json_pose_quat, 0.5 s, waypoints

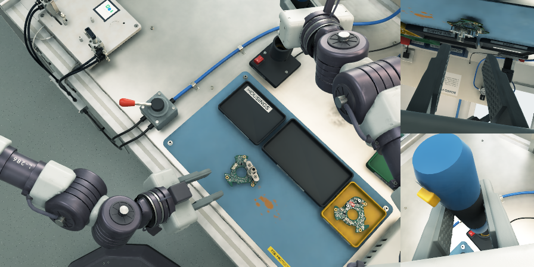R 687 -426 233, 85 16 -49, 17 -98 -1, 31. L 367 -290 59, 42 -73 -53, 87 50 0, 40. Camera 209 -266 862, 31 1 -95, 3 -100 0
{"right": {"position": [0.687, -0.426, 0.233], "rotation": [0.049, -0.861, -0.073, -0.500], "gripper": 0.031}, "left": {"position": [0.367, -0.290, 0.059], "rotation": [0.418, 0.437, 0.758, -0.242], "gripper": 0.040}}

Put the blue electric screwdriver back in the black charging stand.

{"right": {"position": [0.691, -0.427, 0.195], "rotation": [0.045, -0.862, -0.073, -0.499], "gripper": 0.000}, "left": {"position": [0.366, -0.289, 0.060]}}
